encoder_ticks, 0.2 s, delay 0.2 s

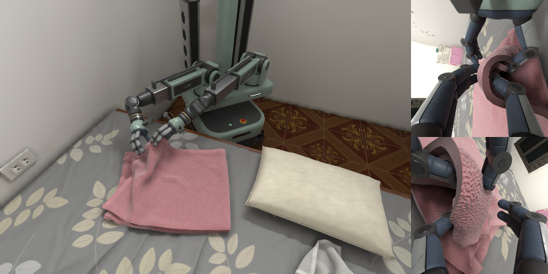R joints 69 93 65 64 -72 -44, 449 -619 81, 92 1 -40, 33 -57 75, 64, tips 0 -41 146, 12 40 146, -12 40 146. L joints -58 92 191 35 -21 -22, 449 -573 121, 32 -91 -25, -31 15 -94, 1, tips 0 12 146, 12 -5 147, -12 -7 148. Torso joints 83. Camera 1068 -612 775, -63 28 -73, 39 92 1
2831,3101,65,2781,1224,1548,64,0,-41,146,12,40,146,-12,40,146,1384,3100,191,2442,1811,1801,1,0,12,146,12,-5,147,-12,-7,148,83

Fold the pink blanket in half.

2856,3109,65,2823,1215,1403,55,0,-37,146,12,37,147,-12,37,146,1385,3093,190,2455,1815,1788,0,0,-19,128,12,16,134,-12,19,134,83
